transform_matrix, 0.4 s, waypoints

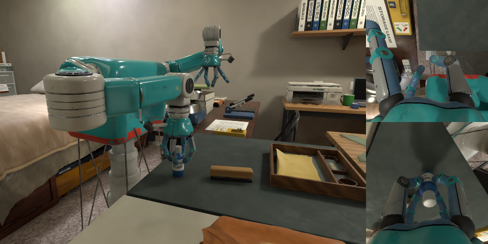R 355 -222 837, 0 0 -100, 0 100 0, 28, tips 0 -18 124, 22 0 123, 0 23 123, -19 0 122. L 337 210 1026, 1 0 -100, 72 -69 1, 18, tips 0 16 123, 94 0 110, 0 -16 123, -93 0 111. Base. Camera 589 -802 1095, -34 91 -23, 93 36 0
right matrix: -1.000 -0.004 -0.003 0.355 -0.004 1.000 -0.003 -0.222 0.003 -0.003 -1.000 0.837; gripper: 0.028; thumb: 0.000 -0.018 0.124; index: 0.022 0.000 0.123; middle: 0.000 0.023 0.123; ring: -0.019 0.000 0.122
left matrix: 0.692 0.722 0.009 0.337 0.722 -0.692 -0.001 0.210 0.006 0.007 -1.000 1.026; gripper: 0.018; thumb: 0.000 0.016 0.123; index: 0.094 0.000 0.110; middle: 0.000 -0.016 0.123; ring: -0.093 0.000 0.111
base: 0.000 0.000 0.000

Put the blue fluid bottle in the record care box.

right matrix: -1.000 0.001 0.008 0.357 0.001 1.000 0.000 -0.221 -0.008 0.000 -1.000 0.863; gripper: 0.013; thumb: 0.000 -0.001 0.114; index: -0.001 0.000 0.111; middle: 0.001 -0.001 0.111; ring: 0.000 0.000 0.111
left matrix: 0.683 0.730 0.016 0.337 0.730 -0.683 -0.003 0.210 0.009 0.014 -1.000 1.026; gripper: 0.019; index: 0.097 0.000 0.108; ring: -0.096 0.000 0.108
base: 0.000 0.000 -0.001
